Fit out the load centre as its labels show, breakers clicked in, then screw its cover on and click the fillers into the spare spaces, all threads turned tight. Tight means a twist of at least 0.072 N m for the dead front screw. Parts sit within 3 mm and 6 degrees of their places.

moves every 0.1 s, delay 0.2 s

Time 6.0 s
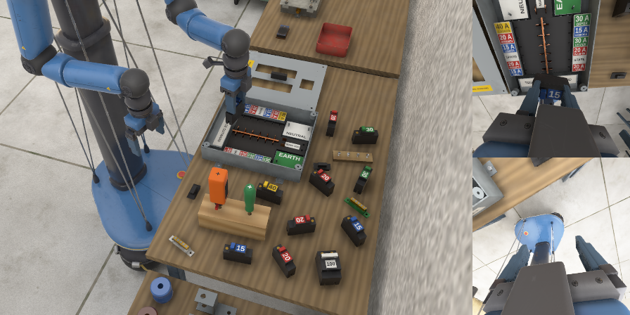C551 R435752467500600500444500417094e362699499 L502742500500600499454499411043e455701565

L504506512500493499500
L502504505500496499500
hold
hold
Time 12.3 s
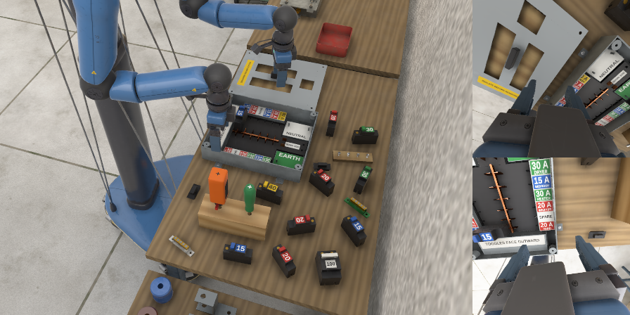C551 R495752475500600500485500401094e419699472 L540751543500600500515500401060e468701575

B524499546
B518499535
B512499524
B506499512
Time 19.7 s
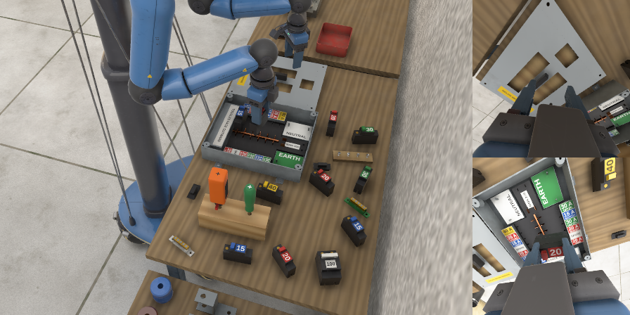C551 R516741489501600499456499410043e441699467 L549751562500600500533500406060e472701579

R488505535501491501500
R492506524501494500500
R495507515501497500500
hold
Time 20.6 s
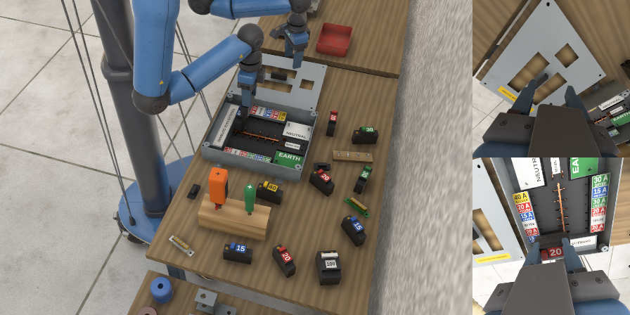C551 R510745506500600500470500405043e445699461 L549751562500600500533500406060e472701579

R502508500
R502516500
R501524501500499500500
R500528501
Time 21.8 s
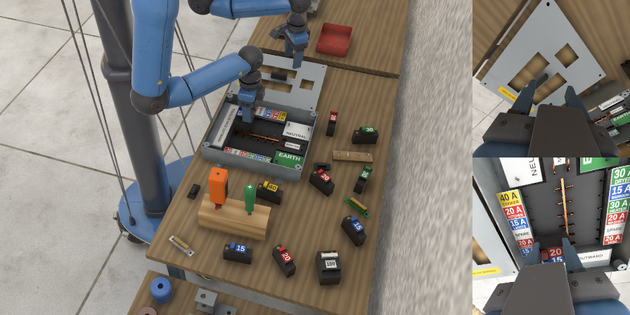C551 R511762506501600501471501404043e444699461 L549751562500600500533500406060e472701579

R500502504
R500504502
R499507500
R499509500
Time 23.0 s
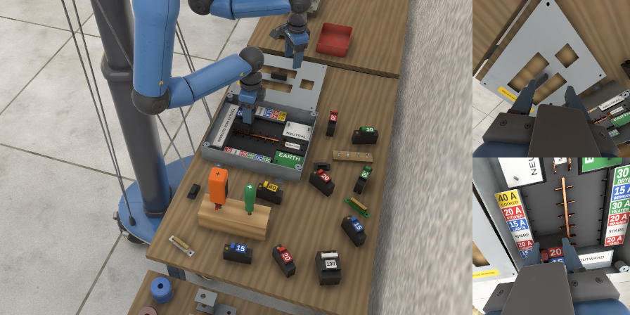C551 R511764506500600500471500404043e445699461 L550751562500600500533500406060e472702579

R499498501500500500517
hold
hold
R499499500
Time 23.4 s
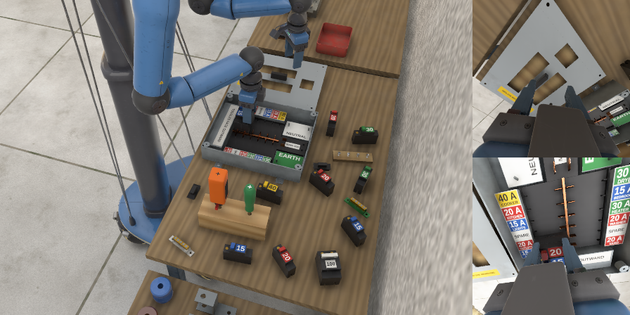C551 R511763506500600500471500404050e445699461 L549750562500600500533500406060e472701579

R500498500
R500492500
R502484500
R508479500
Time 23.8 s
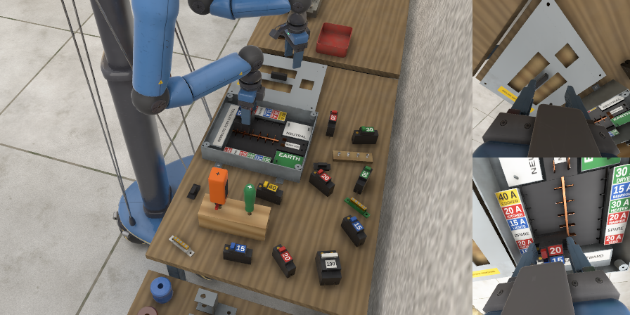C551 R511762506500600500471500404060e445699461 L549751562500600500533500406060e472701579

R518477500500500500503
R532483500
R545491501499499500500
R551497501
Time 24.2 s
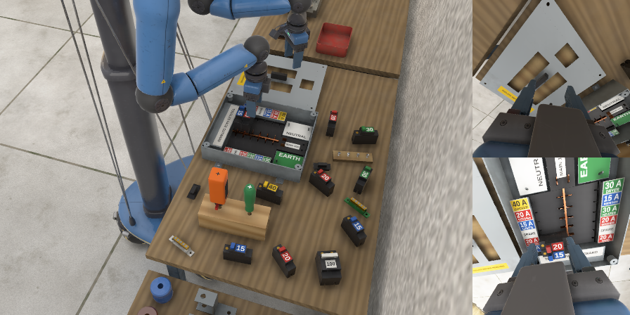C551 R519753506500600500471500404063e450701466 L549750562500600500533500406060e472701579

R552501500500499500500
R551502500
R551502500500499499500
R551501500
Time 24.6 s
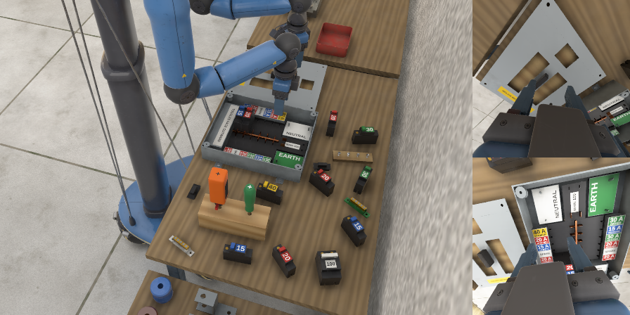C551 R542753507500600500472500404063e469702476 L549751562500600500533500406060e472701579

R550501501500499500500
R549502501
R547502501500499499500
R541503500500499499500
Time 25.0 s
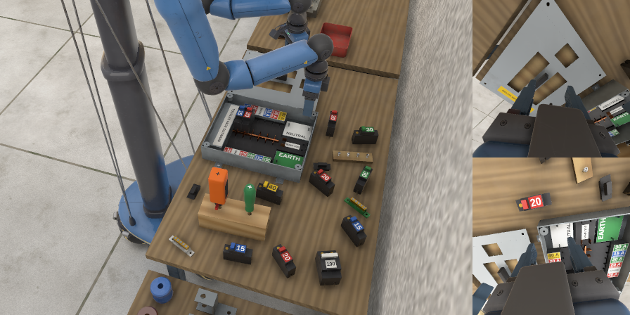C551 R564754507499600500474500404063e489699482 L549750562500600500533500406060e472701579

R532504500
R521505500
R512505500
R505503500
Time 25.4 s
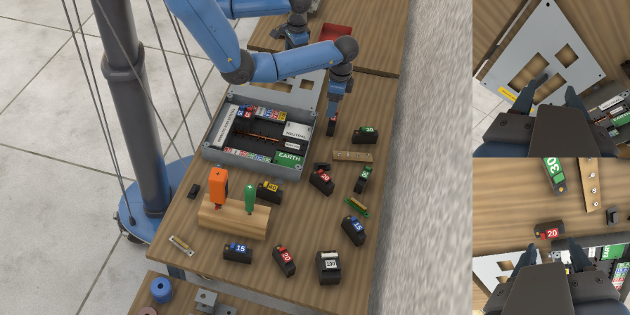C551 R579756507500600500475500403063e503693485 L550751562500600500533500406060e472701579

R501501500
R500500500
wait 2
R499506500500499500500
R499512499
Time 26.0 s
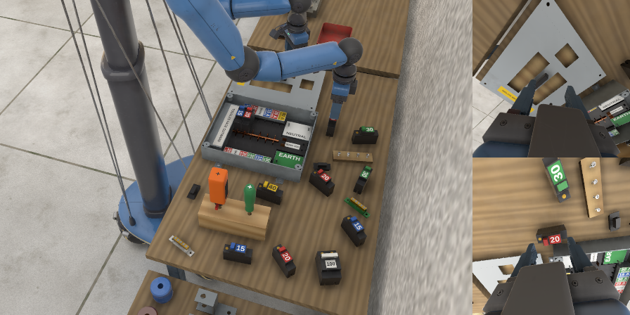C551 R581757507500600500475500403063e504693486 L549751562500600500533500406060e472701579

R499517499
R500518499
R500515500
R500511500500500500460
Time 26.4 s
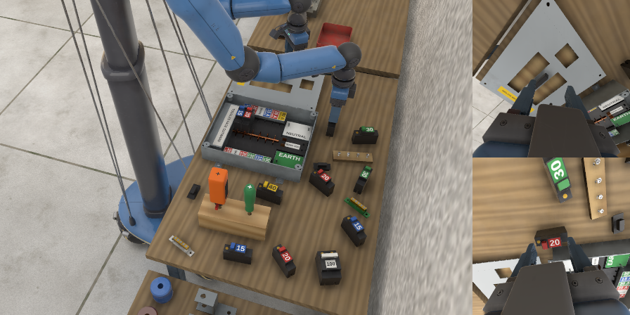C551 R580763507500600500475500403063e504692486 L549751562500600500533500406060e472701579

R499507500500500500460
R499503500500500500460
hold
R500500500500500500460
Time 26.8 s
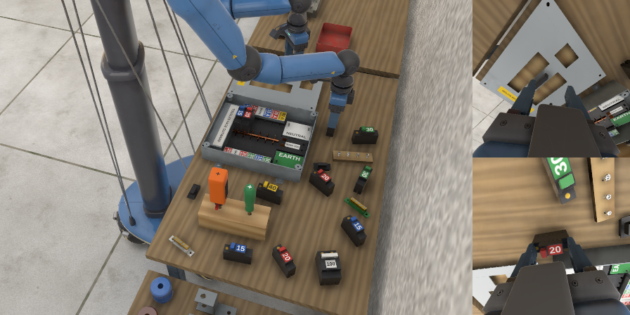C551 R580767507500600500475500403055e505692486 L549751562500600500533500406060e472701579

R500500500500500500490
R500500500500500500490
R500500500500500500490
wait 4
R499492500
R498482500
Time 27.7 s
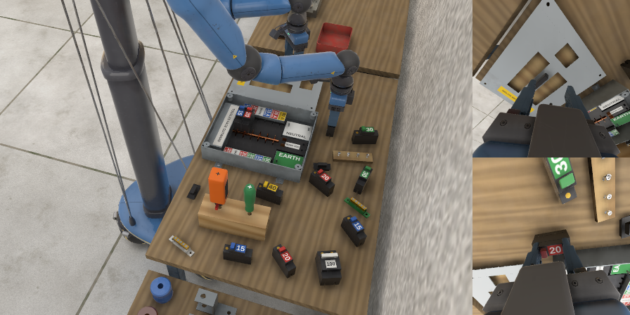C551 R580767507500600500475500403043e505692486 L549751562500600500533500406060e472701579

R496473500
R491468499
R479465499500501500500
R467467498
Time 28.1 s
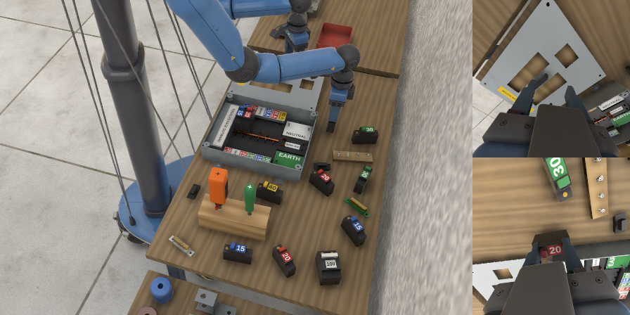C551 R579758507500600500475500403043e501694485 L549751562500600500533500406060e472701579

R458476497500501500500
R452485497500502501500
R450494496
R449500495500501500500
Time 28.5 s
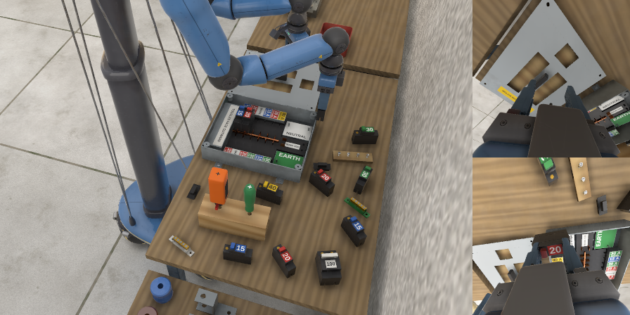C551 R564746506501600500474500404043e486699481 L549751562500600500533500406060e472701579

R450502494500501500500
R454501494500501501500
R461500494500501501500
R468499495
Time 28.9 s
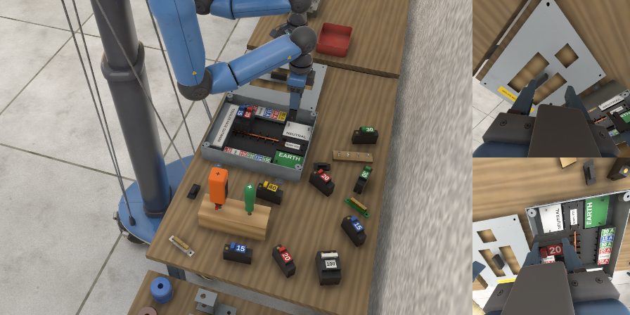C551 R542745503501600500472500404043e466702475 L549751562500600500533500406060e472701579

R478498496
R486498497
hold
R499499500
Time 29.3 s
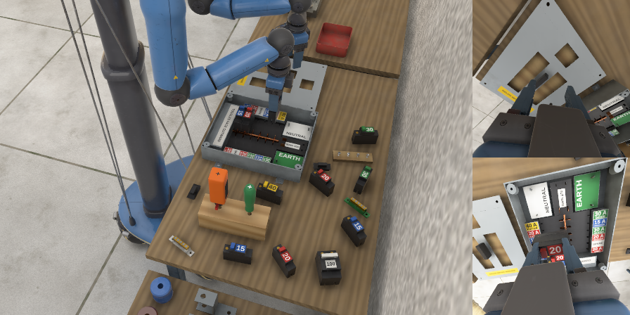C551 R529745501500600500471500404043e456702471 L549750562500600500533500406060e472701579

hold
R500500500500501500500
hold
hold
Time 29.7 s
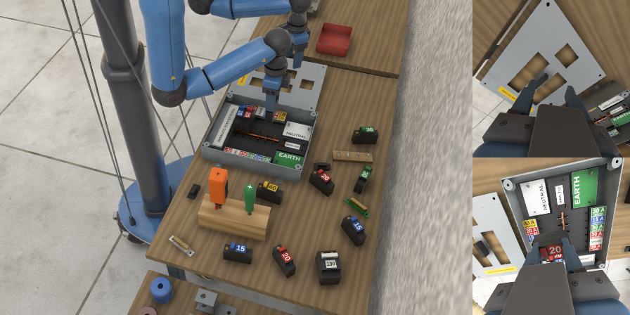C551 R528745501500600500471500404043e456702471 L549751562500600500533500406060e472701579

hold
hold
R500502500
R500507501
R499517501
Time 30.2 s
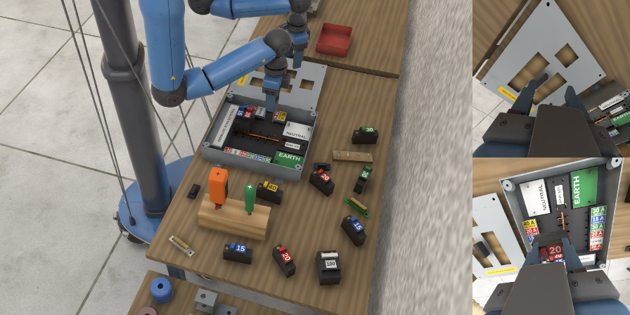C551 R528745501500600500470500405043e456702471 L549751562500600500533500406060e472701579

R499524500
R500527499
R500527500
R499522500
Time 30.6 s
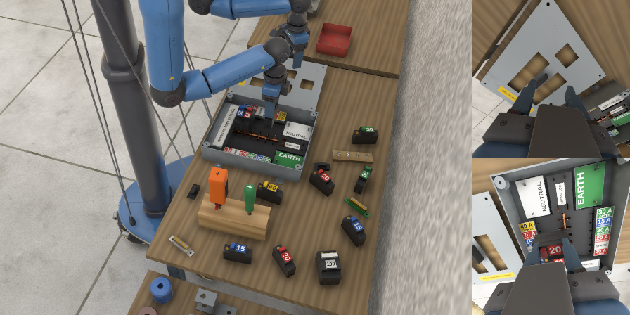C551 R528755501500600500470500405043e455702470 L549751562500600500533500406060e472701579

R499515500
R500512500
R500511500
R500510500
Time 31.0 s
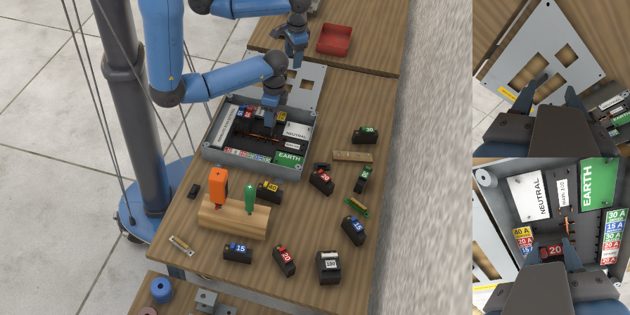C551 R528763501500600500470500405043e455702470 L549751562500600500533500406060e472701579

R500512500
R500513500
R500512500
R500506500
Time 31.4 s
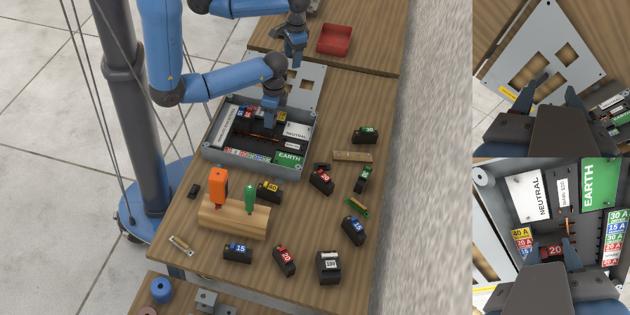C551 R528764501500600500470500405043e455702471 L549750562500600500533500406060e472701579

R500499500
R500498500
hold
hold
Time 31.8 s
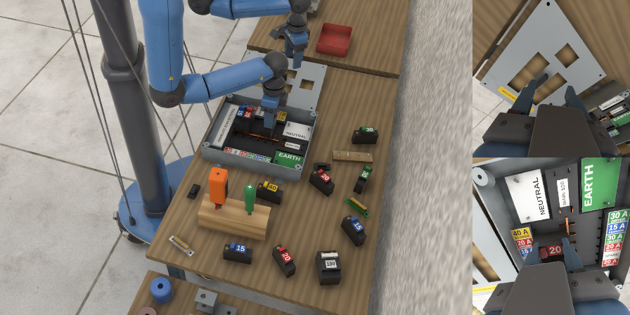C551 R528764501500600500470500405043e454702470 L550751562500600500533500406060e472702579

hold
R500498500500500500517
hold
hold
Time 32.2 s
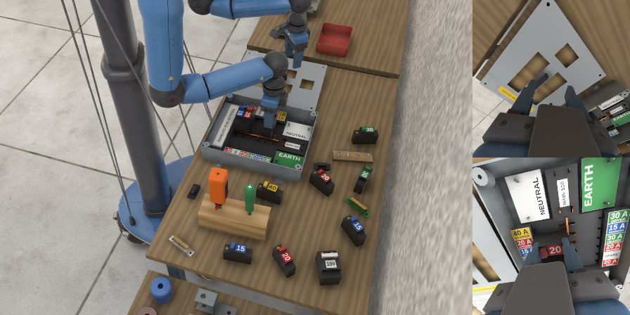C551 R528764501500600500470500405043e454702470 L549750562500600500533500406060e472701579

hold
R499498500
R500492500
R500485498500500500474
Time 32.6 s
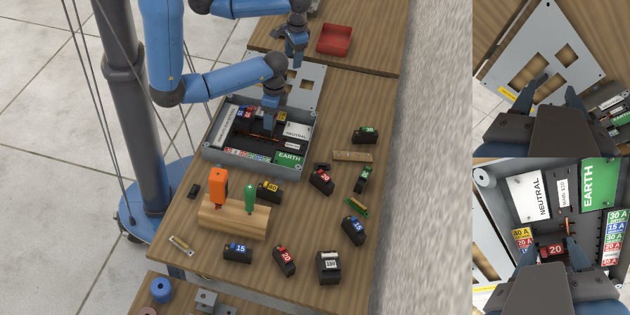C551 R528763501500600500470500405060e454702470 L549751562500600500533500406060e472701579

R502481489
R504481477
R506484463
R507488453499500500500
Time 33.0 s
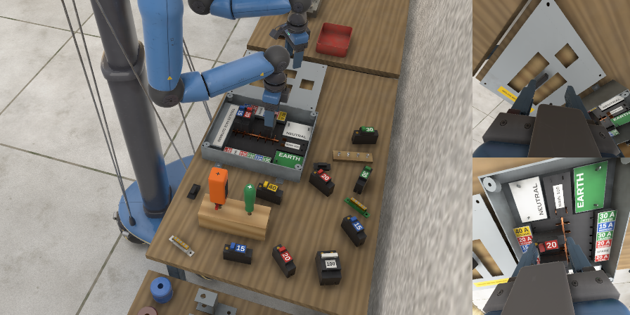C551 R529755496500600500470500405060e453702471 L549751562500600500533500406060e472701579

R507490449
R507491448
R506491447
R505490447
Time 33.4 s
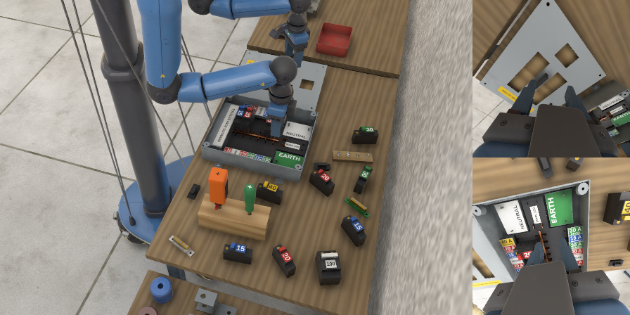C551 R532750474500600501470501405034e453702475 L549751562500600500533500406060e472701579

R504490447
R503490447
R502490447
R501490447499501500500
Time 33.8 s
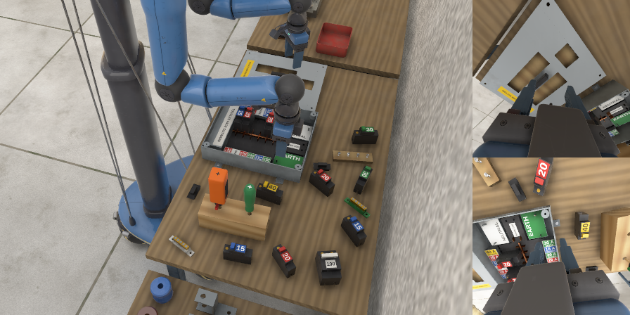C551 R534746451500600501470501405034e460702476 L549751562500600500533500406060e472701579

R499491447499506500500
R496491447499512500500
R493491448499515500500
R490492448499516501500
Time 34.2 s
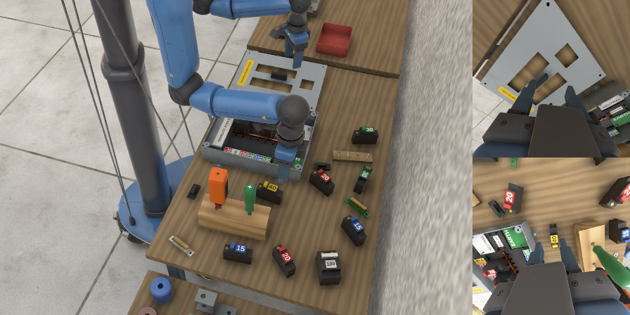C551 R534742427501600501462501408034e469702471 L549751562500600500533500406060e472701579

R485493449499515501500
R480495451499513500500
R475497454499509500500
R469500458500505500500
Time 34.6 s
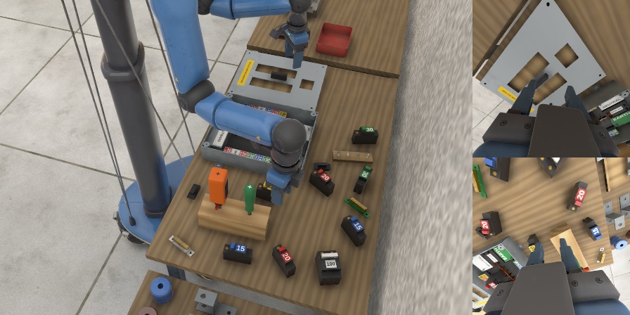C551 R527739405500600500442500418034e475701462 L549751562500600500533500406060e472701579

R462503465
R456506473
R452509482499500501500
R450511490
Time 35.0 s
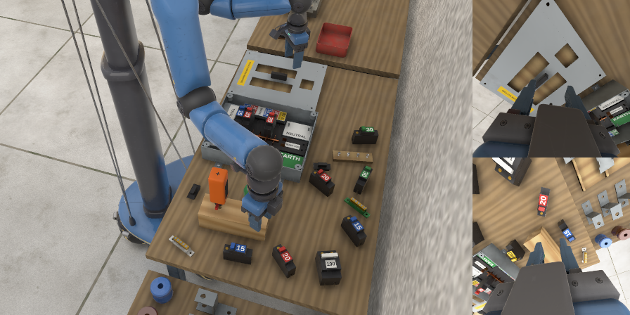C551 R511740389501600501439501421034e474700457 L549751562500600500533500406060e472701579

R449512498
R448513504
R449513509
R451514512
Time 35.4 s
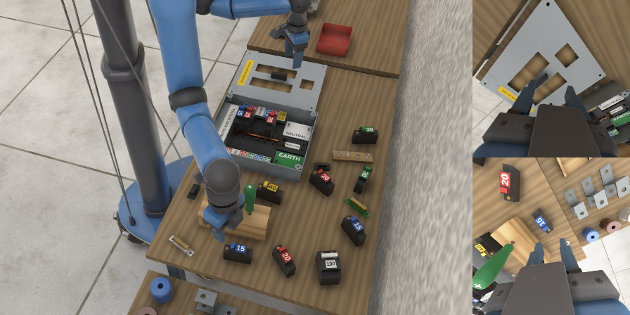C551 R488745387501600500439500421034e468701463 L549751562500600500533500406060e472701579

R454519514
R460525515
R472530512
R483532507
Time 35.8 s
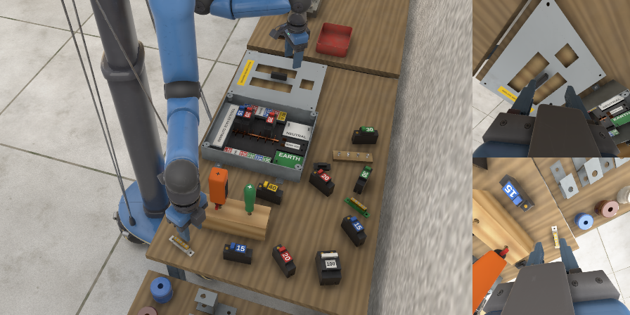C551 R468754393501600500438500421034e465702472 L549751562500600500533500406060e472701579

R492528503
R497521501
R499511501
hold
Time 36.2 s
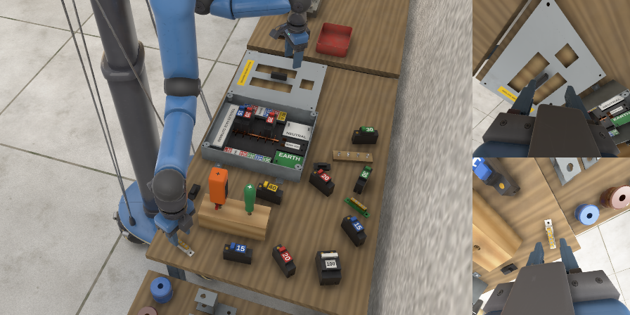C551 R463766395500600500439500421034e464702474 L549751562500600500533500406060e472701579

hold
hold
hold
R501506500500501500500
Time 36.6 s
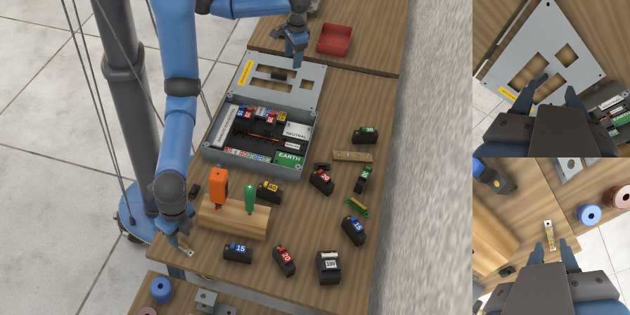C551 R463767395500600500439500421034e464702475 L549751562500600500533500406060e472701579

R501513501
R500517501500501500500
R500519500
R500516500
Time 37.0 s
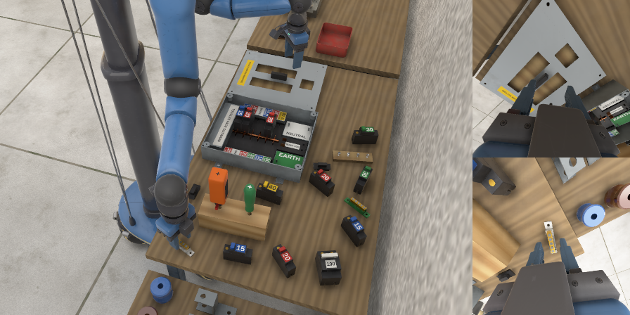C551 R463772395500600500438500422034e464702474 L549751562500600500533500406060e472701579

R500511500500500500466
R500506500
R500502500
hold
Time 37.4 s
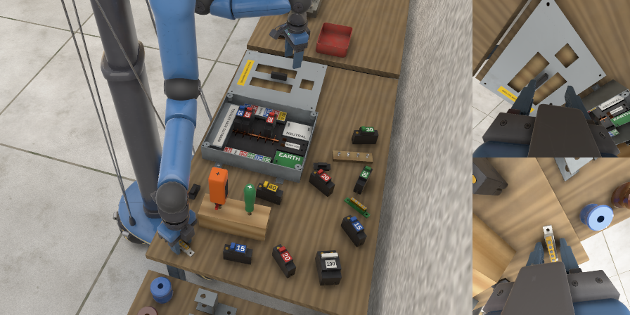C551 R463777395500600500437500422034e464702473 L549751562500600500533500406060e472701579

R500500500
hold
hold
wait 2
R500490500
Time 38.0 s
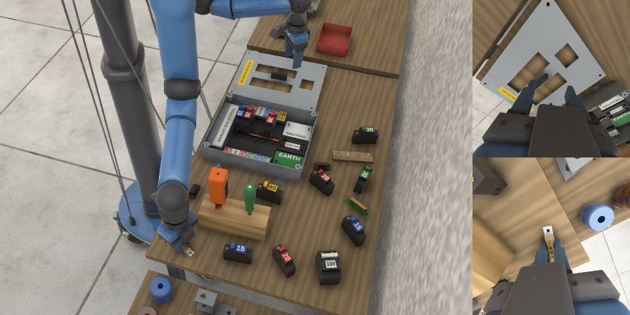C551 R463777395500600500437500422015e464702473 L549751562500600500533500406060e472701579

R500479500
R501469499
R503461498
R506455496
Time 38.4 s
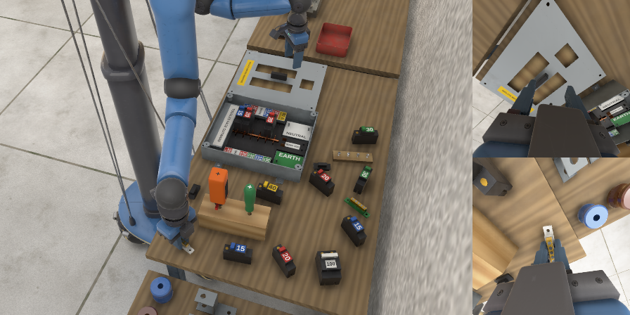C551 R464769395500600500437500422015e464702475 L549751562500600500533500406060e472701579

R509451493
R516452487
R524458482
R534472478
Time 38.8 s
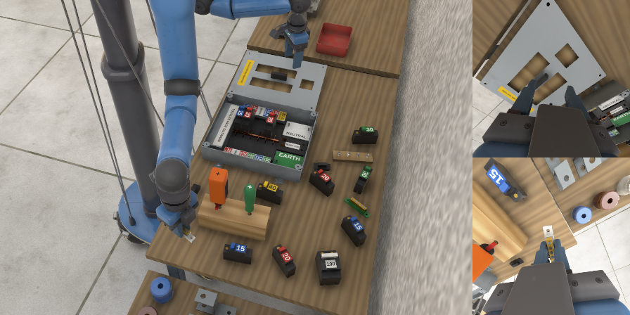C551 R468748392500600500437500422015e465702470 L549751562500600500533500406060e472701579

R543486476500499500500
R548496477500497499500
R550502482500497499500
R552504490500497499500
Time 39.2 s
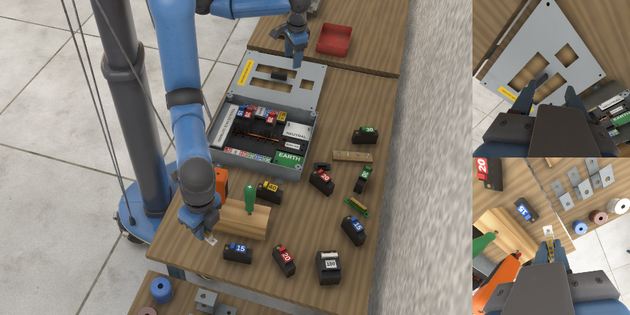C551 R486740382500600500439500421015e469701457 L549751562500600500533500406060e472701579

R553504498499497499500
R552505509499497499500
R549506519500496500500
R544506528500496500500
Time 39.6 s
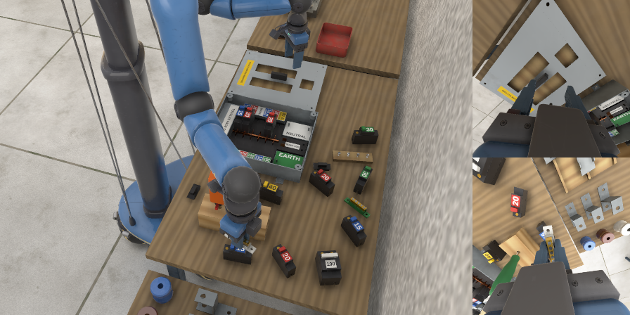C551 R509742381500600500443500418015e475699452 L549751562500600500533500406060e472701579

R540506535500496499500
R534505541500496499500
R529504545500497499500
R525505548500497499500
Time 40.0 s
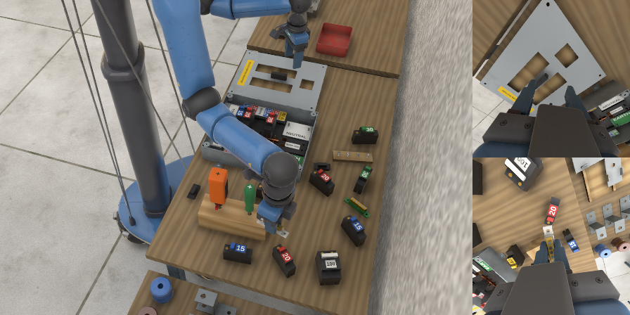C551 R527745396500600499448499415015e478700457 L549751562500600500533500406060e472701579

R523504549501496500500
R520503551501496500500
R517504551501496499500
R515504552501496499500
